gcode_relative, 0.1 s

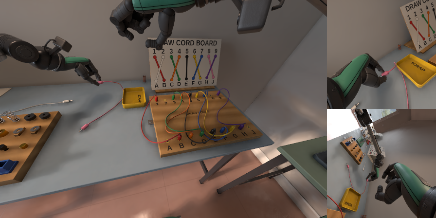R 500 -20 1102, 54 28 -79, -1 95 33, 13, tips 17 27 107, 17 67 107, 7 44 74, -10 40 66, -21 39 60. L 684 168 913, 10 -35 -93, -96 20 -18, 1, tips 15 -35 124, 16 -57 126, 7 -45 63, -10 -42 56, -22 -42 51. Base. Camera 214 -18 1165, 71 -18 -69, -19 -98 6

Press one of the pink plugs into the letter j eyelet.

T1 G91 G1 X0.0 Y0.0 Z0.0 A0.0 B0.0 C0.0 S13.6
T2 G91 G1 X-11.6 Y-14.4 Z13.2 A-3.6 B-1.8 C-3.3 S0.0
